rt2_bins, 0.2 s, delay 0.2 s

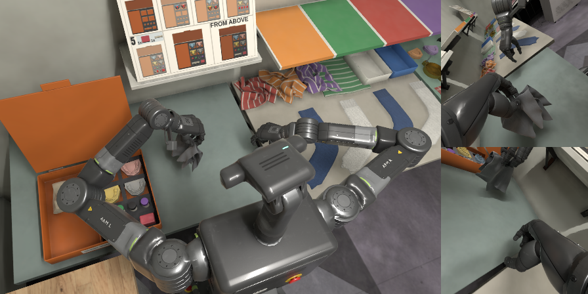R 374 -201 904, 5 4 -100, 77 64 7, 28, tips 15 17 125, 15 76 125, 6 43 74, -10 40 66, -21 40 59. L 422 51 983, 0 -2 -100, -1 100 -2, 1, tips 17 -41 122, 21 -57 125, 4 -56 125, -13 -53 122, -28 -54 109. Base. Camera -114 215 1901, 46 -23 -86, -34 -94 7

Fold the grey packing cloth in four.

0 128 128 128 128 128 128 182 128 128 128 128 128 128 128 128 128 128 128 128 128 128 128 128 133 130 128 128 128 255 128 128 128 128 128 128 128 128 128 128 128 128 128 128 128 128 128 128
